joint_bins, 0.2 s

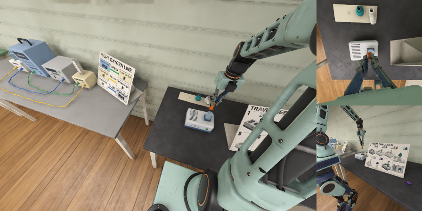R joints 5 17 3 109 -1 53 -17, 473 -15 230, 1 0 -100, 27 -96 0, 11. Torso joints 379. Base. Camera -10 159 708, 58 20 -79, 32 -95 0

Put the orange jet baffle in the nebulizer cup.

130 126 127 137 128 121 125 0 128 128 128 128
